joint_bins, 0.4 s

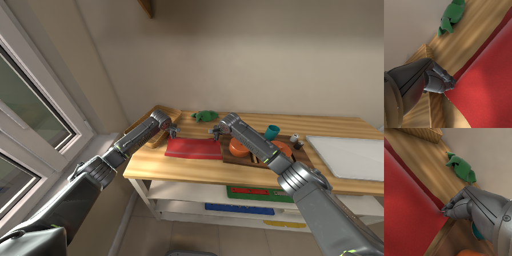R joints 57 22 -58 75 39 -70 33, 639 -96 890, -8 -1 -100, 98 19 -9, 0, tips 10 38 104, 18 40 105, 4 41 106, -9 36 47, -18 35 43. L joints 53 26 -51 77 37 -72 26, 640 150 889, -9 4 -100, -98 18 9, 0, tips 12 -35 105, 22 -39 104, 6 -41 107, -8 -36 47, -18 -35 42. Torso joints 740. Base. Head 4 42. Camera 138 6 1416, 74 5 -67, 7 -100 0

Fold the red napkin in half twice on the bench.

132 119 127 107 127 135 122 0 128 128 128 128 128 128 128 128 128 128 128 128 128 128 128 139 115 116 106 115 126 118 0 128 128 128 128 128 128 128 128 128 128 128 128 128 128 128 128 128 128 128 128 128
